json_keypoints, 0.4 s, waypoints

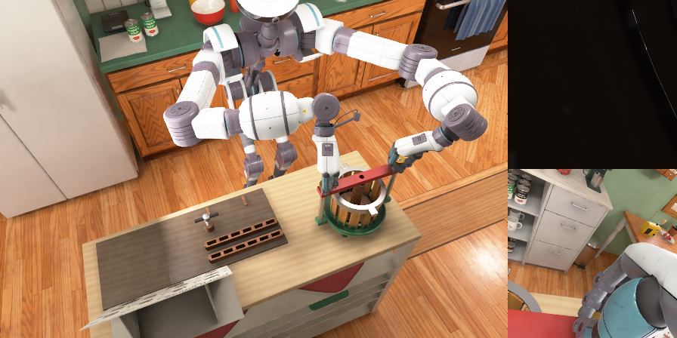R 791 -70 275, 1 1 -100, 90 -44 1, 5, tips 33 48 152, 34 65 153, 9 82 155. L 824 189 266, 0 -1 -100, 39 92 -1, 0, tips 22 -55 150, 33 -78 155, 9 -63 151. Base. Camera 1396 -500 1252, -60 18 -78, 36 93 -6
{"right": {"points": [789.7, -70.6, 395.1, 779.5, -64.4, 275.0, 802.3, -75.4, 275.2], "thumb": [32.5, 47.7, 151.7], "index": [34.1, 65.2, 153.0], "middle": [9.5, 81.6, 154.9]}, "left": {"points": [824.0, 190.4, 386.0, 828.1, 198.4, 265.9, 820.2, 180.0, 266.1], "thumb": [22.4, -54.9, 149.6], "index": [33.4, -78.2, 155.4], "middle": [8.8, -62.6, 151.2]}, "base": [0.0, 0.0, 0.000]}

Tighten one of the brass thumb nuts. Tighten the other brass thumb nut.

{"right": {"points": [786.2, -78.1, 392.2, 777.4, -73.4, 272.2, 795.3, -82.3, 272.2], "thumb": [25.1, 66.3, 144.5], "index": [31.0, 56.5, 149.2], "middle": [8.5, 65.7, 149.1]}, "left": {"points": [820.8, 193.4, 391.1, 825.1, 202.3, 271.1, 815.5, 184.2, 271.2], "thumb": [23.7, -68.3, 143.7], "index": [31.6, -62.0, 150.2], "middle": [8.1, -56.6, 148.2]}, "base": [0.1, 0.1, 0.001]}
